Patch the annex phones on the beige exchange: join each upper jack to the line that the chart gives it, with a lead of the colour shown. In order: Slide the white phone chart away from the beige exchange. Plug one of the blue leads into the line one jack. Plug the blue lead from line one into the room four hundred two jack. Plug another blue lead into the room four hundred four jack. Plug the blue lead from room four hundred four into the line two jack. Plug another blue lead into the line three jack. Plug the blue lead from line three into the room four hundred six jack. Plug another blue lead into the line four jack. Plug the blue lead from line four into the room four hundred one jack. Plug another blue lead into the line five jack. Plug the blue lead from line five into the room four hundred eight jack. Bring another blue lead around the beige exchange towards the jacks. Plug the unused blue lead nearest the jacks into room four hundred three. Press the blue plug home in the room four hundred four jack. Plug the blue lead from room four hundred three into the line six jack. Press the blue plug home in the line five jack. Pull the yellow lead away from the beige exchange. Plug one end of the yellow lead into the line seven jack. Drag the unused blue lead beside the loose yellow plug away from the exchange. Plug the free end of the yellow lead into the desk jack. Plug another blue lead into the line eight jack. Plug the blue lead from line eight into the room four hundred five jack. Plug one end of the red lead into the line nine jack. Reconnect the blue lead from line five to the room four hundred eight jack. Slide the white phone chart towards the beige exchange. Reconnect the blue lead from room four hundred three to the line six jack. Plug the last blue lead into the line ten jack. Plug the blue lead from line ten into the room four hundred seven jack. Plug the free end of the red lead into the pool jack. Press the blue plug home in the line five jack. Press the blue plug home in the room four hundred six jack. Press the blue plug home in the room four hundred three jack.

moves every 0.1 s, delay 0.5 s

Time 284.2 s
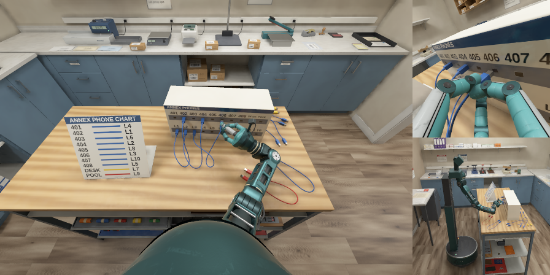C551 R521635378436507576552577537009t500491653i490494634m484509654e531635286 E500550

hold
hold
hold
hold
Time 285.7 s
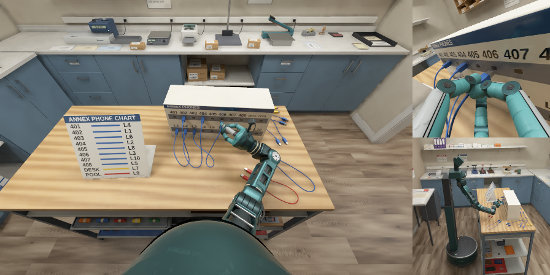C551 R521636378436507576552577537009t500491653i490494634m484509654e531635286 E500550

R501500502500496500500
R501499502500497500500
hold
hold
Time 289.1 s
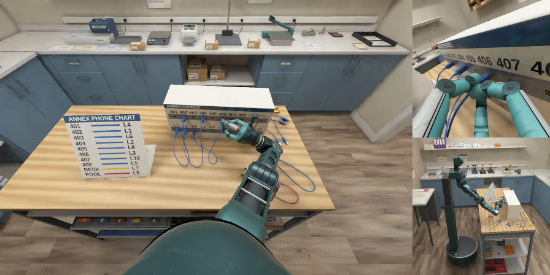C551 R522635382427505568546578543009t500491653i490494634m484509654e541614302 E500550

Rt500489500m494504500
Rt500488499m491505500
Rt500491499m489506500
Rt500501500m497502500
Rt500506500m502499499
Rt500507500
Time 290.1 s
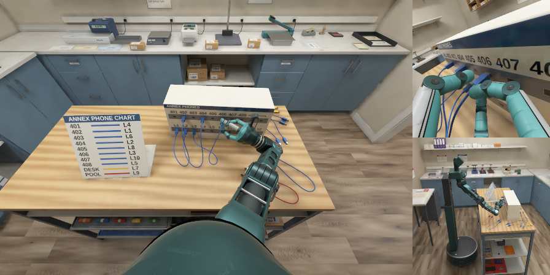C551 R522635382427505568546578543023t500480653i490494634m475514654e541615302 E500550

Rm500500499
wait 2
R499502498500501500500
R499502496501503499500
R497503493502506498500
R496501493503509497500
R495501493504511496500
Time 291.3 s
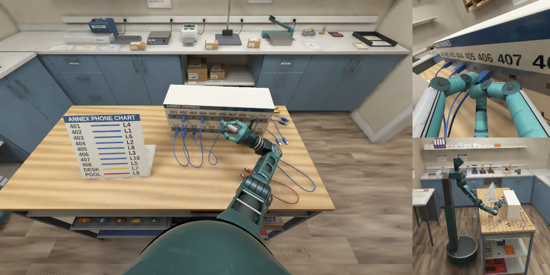C551 R522636380431506572550576541017t500486653i490494634m478513652e537624295 E500550

R500500500500500500500
hold
hold
R499500500
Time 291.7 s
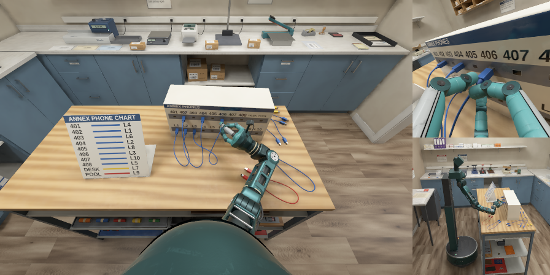C551 R521636379440505580558572539017t500486653i490494634m478513652e531635285 E500550

R498501500
hold
R499500500
hold
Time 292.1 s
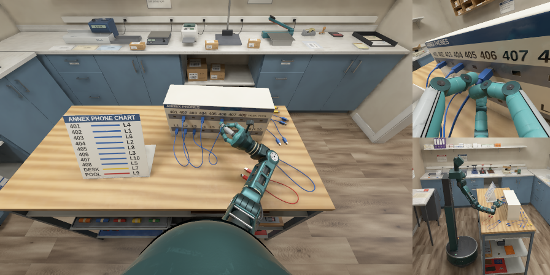C551 R521636379440505580558572538017t500486653i490494634m478513652e530636285 E500550

hold
hold
hold
hold
Rt500506500m509495501
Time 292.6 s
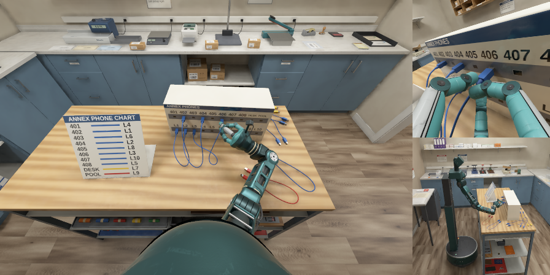C551 R520636379440505580558572539017t500486653i490495634m478513652e530636285 E500550

Rm511493499
Rm513493497
Rt500504499m514492494
Rt500505499m514492494
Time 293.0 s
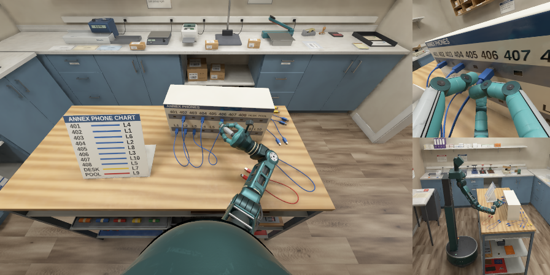C551 R520636379440505580558572539017t500486653i490495634m478513652e530636285 E500550

Rt500506498m514492493
Rt500507497m515492492
Rt500509495
Rt500510494
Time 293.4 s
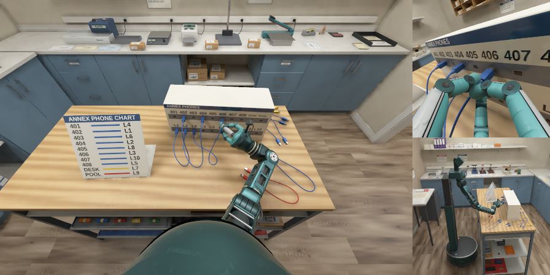C551 R520636379440505580557572539007t500490653i490495634m488507652e530636285 E500550

Rt500511493
hold
hold
R501500503
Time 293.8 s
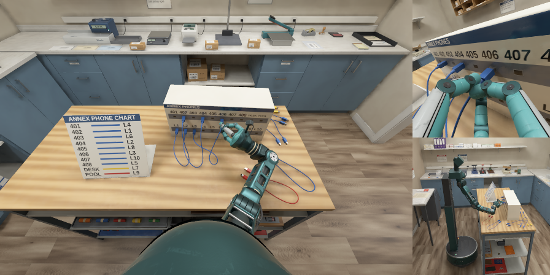C551 R520636379440505580557572539005t500490654i491495634m490506652e530636285 E500550

R501500505
R501500506
R501500508
R501500509
R501500510
R501501509
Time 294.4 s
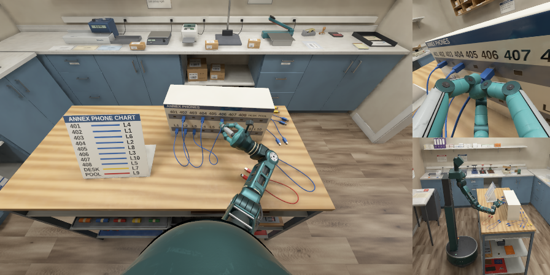C551 R520636379440505580557572539005t500491653i491495634m490506652e530636285 E500550

R501501508
hold
hold
hold
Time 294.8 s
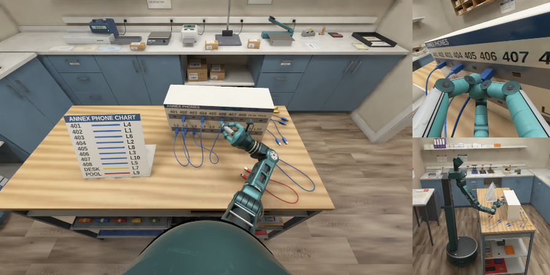C551 R521636381440505579557572539005t500491652i490494634m490506652e531634288 E500550

hold
hold
R500501505
R499501503
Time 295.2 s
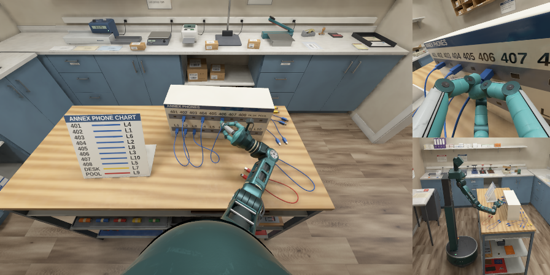C551 R521636382439505579557572539005t500490652i490494634m490506652e532633289 E500550

R499501500
R499500498
R499500498
R499500498
hold
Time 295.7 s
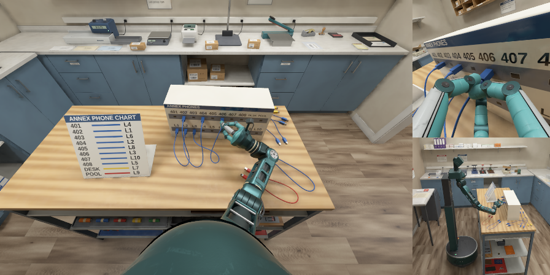C551 R521636382439505579557572539005t500490652i490494633m490506652e531633289 E500550

hold
R499500497
R499500495
hold
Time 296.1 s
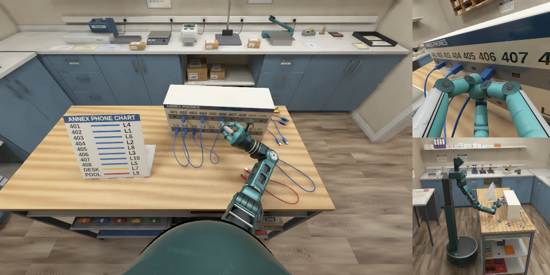C551 R521636380440505580558572538005t500490652i490494634m490506652e530635286 E500550

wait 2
Rt500490500m491505499
Rt500487499
Rt500488498
Rt500497500m489506500
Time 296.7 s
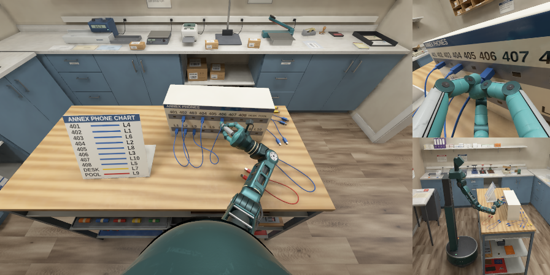C551 R520636379440505580558572538004t500491652i491495634m491505652e530635284 E500550

Rt500503501m492504501
Rt500505502
Rt500504501m499501502
Rm500500501
hold
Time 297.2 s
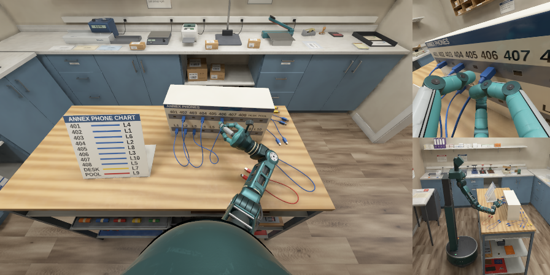C551 R520636379440505580558572539017t500479651i491495634m483510651e530636285 E500550

hold
hold
R504500500
R508500498
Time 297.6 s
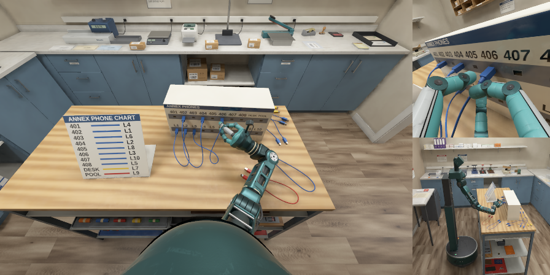C551 R520636379440505580557572538021t500483653i491495634m476514652e530636285 E500550

R516500494
R523500491
R530499487
R532500484
R528500483
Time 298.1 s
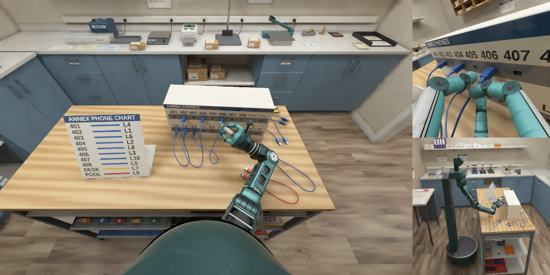C551 R521636379440505580557572539020t500484653i491495634m476514652e530636285 E500550

R519500486
R510500492
R503499497
hold
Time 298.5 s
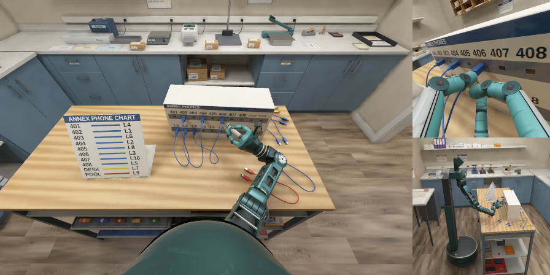C551 R530636376440505580557572539020t500484653i491495634m476514652e535633285 E500550

hold
R494501504
R488501509
R480500514
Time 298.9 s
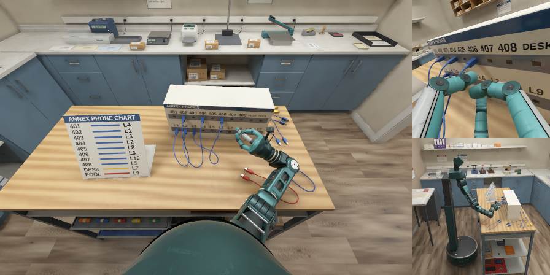C551 R538636370440505580557572539020t500484653i491495634m476514652e540632283 E500550

R473499517
R469500518
R470500516
R477500510
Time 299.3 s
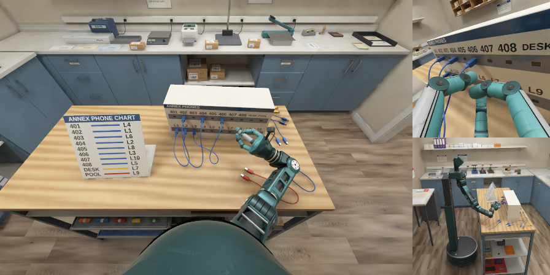C551 R538636370440505580557572539020t500484653i491495634m476514652e539632283 E500550

R485500505
R493500502
hold
R500500500
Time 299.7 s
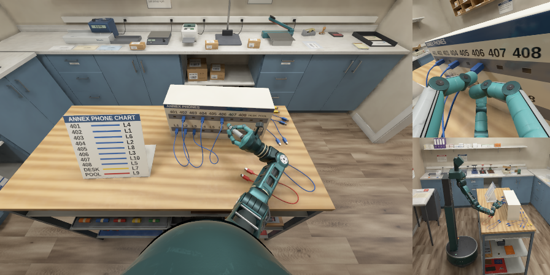C551 R528636377440505580557572539020t500484653i491495634m476514652e534634285 E500550

hold
Rt500508500m508495500
Rm511493499
Rm512493498
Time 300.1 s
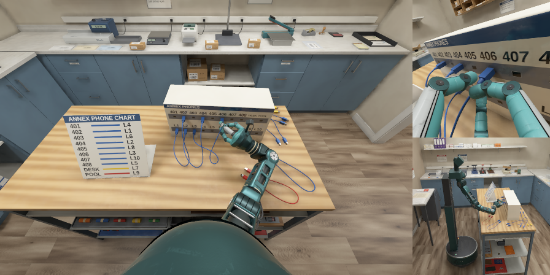C551 R520636380440505580558572538020t500484653i491495634m476514652e530635286 E500550

Rt500503499m513492496
Rt500504498m513492495
Rt500505498m513492495
Rt500506497m514492494
Rt500507496
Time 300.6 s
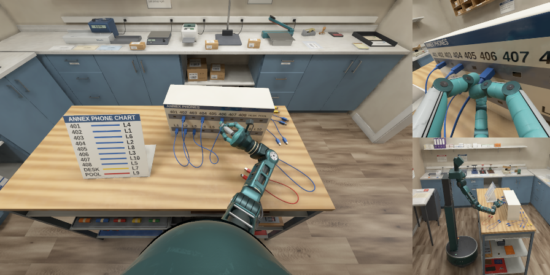C551 R520636380440505580558572539012t500489653i491495634m482510653e530635286 E500550

Rt500509495
Rt500510495
Rt500512494
hold
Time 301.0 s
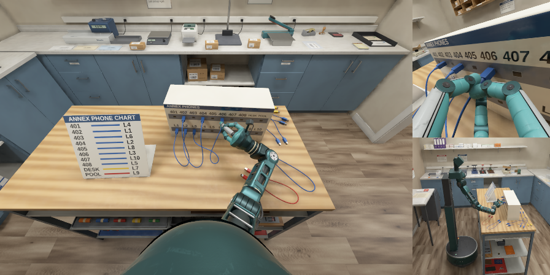C551 R520636380440505580557572539005t500490653i491495634m490506651e530635285 E500550

hold
R500500503
R500500505
R500500506
R500500507
R500501508
R500501509
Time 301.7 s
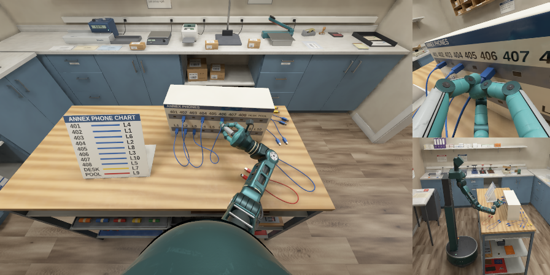C551 R520636380440505580557572539004t500490653i491495634m491505652e530635286 E500550

R500501510
R500501511t500502499
Rt500503499
Rt500505498
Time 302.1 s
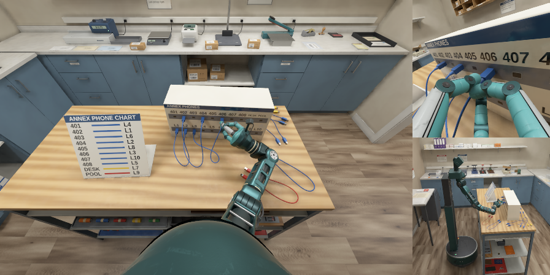C551 R520636381439505579557572539004t500490653i491495634m491505652e531634287 E500550

Rt500509497
Rt500512495
Rt500515493
hold
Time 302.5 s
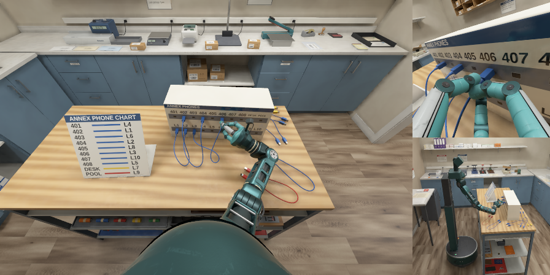C551 R521636382439505579557572539005t500489653i490494633m491505652e531633289 E500550

hold
hold
hold
hold
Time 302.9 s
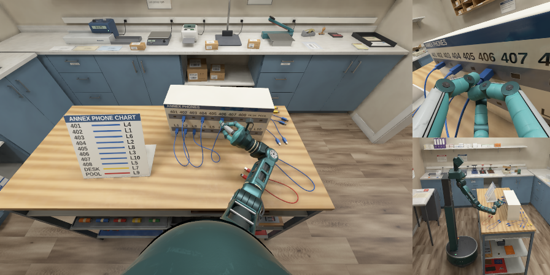C551 R521636382439505579557572539006t500489654i489494632m492505652e531633289 E500550

R499500506
R499500503
R498500500
R498500498
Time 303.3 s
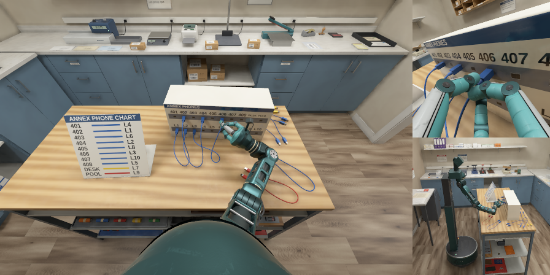C551 R521636382439505579557572539006t500489654i489494632m492505652e531633289 E500550

R499500497
R499500498
hold
hold
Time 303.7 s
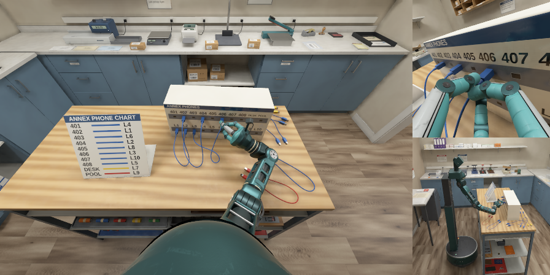C551 R520636381440505580557572539005t500489654i489494632m492505652e531634288 E500550

Rt500488499m491505499
Rt500489497
Rt500489497
Rt500497500m490506500
Rt500503501m491505501
Rt500505502m494503502
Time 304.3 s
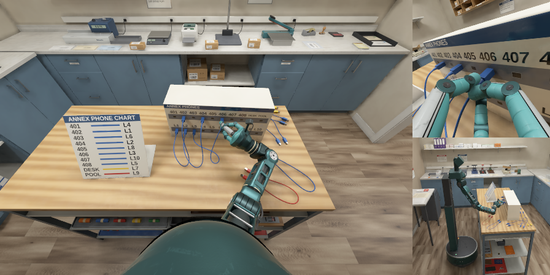C551 R520636380440505580558572538005t500490654i489494633m491505652e530635286 E500550

Rt500504501
hold
Rt500501500
hold
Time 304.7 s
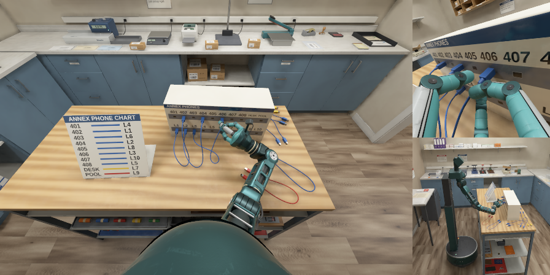C551 R520636380440505580558572539019t500478651i490494634m482510651e530635286 E500550

hold
hold
R504500499
R509500498
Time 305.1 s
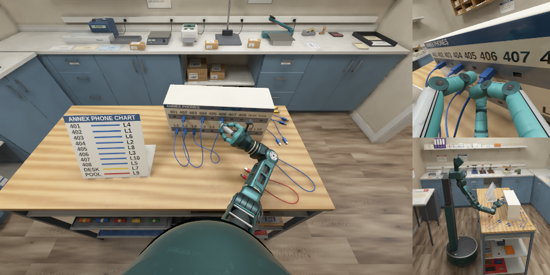C551 R520636380440505580557572539020t500483653i490494634m476514653e530635286 E500550

R516499494
R523499489
R529500485
R532500483
